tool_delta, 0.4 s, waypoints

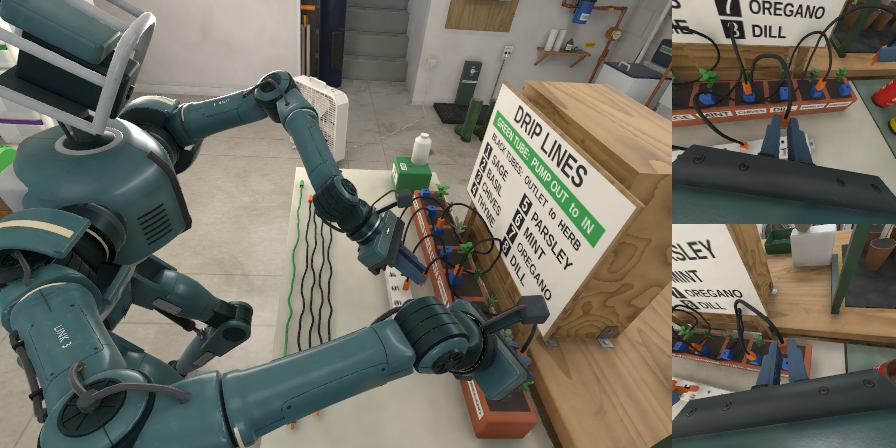R 271 446 274, 76 60 27, 35 -2 -94, 11. L 178 487 460, 76 61 -20, -29 5 -96, 11. Base. Camera 1435, 4 64 77, 100 -6 0

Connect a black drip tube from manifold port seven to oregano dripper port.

R475501519499503503489 L459505533502506493489
